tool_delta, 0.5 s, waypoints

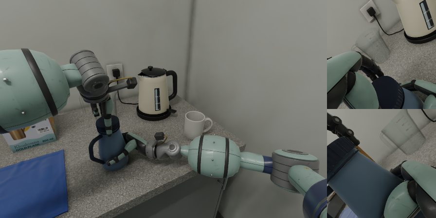R -183 416 430, -90 17 -40, -41 0 91, 86, tips 15 -8 124, 21 96 126, 4 90 126, -13 93 122. L -168 304 435, -1 100 0, 35 0 -94, 80, tips 15 0 125, 23 -94 126, 6 -94 126, -10 -40 66. Camera 1384, 0 51 86, 100 -1 0

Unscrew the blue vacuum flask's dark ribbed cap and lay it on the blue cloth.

R499500500500500501485t501532503i500486502m501478497r500493500 L500499499501500595499t500500500i500500500m500500500r500499499
